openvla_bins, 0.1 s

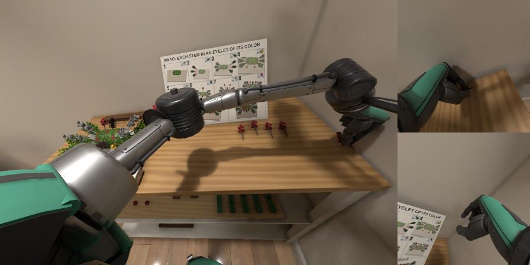R 174 -343 304, 33 30 89, 26 -94 22, 11, tips 15 29 124, 15 65 125, 6 44 74, -10 40 66, -21 39 59. L 421 23 369, 19 73 65, -96 27 -2, 0, tips 15 -37 124, 16 -52 126, 7 -44 68, -9 -41 60, -21 -40 55. Base. Head 34 28. Camera 1171, -16 -74 -66

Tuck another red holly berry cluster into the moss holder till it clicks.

128 128 128 128 128 128 28 128 128 128 128 128 128 128 128 128 128 128 128 128 128 128 128 127 127 128 128 128 0 128 128 128 128 128 128 128 128 128 128 128 128 128 128 128 128 128 128 128 128
